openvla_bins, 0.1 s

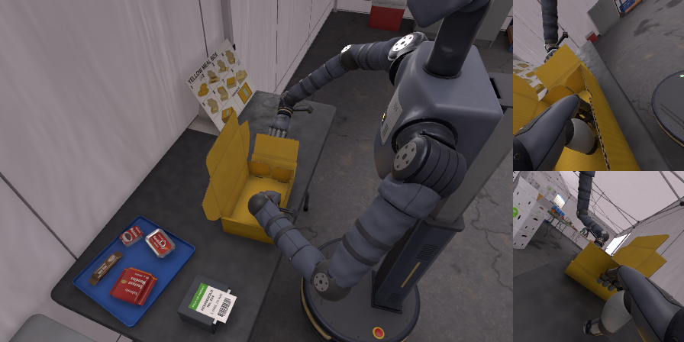R 99 -98 1366, -14 96 25, -26 21 -94, 77, tips 15 2 125, 21 93 126, 4 93 126, -13 92 123, -28 93 108. L 62 153 1190, 4 64 77, -29 74 -60, 15, tips 16 -32 124, 21 -62 125, 4 -62 126, -13 -63 121, -28 -65 109. Base. Camera 1759, -3 -68 -73

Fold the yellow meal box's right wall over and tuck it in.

127 127 123 130 129 128 241 128 128 128 128 128 128 127 129 128 128 128 128 128 128 128 128 128 128 128 128 128 50 128 129 128 128 128 128 128 128 128 128 128 128 128 128 128 128 128 128
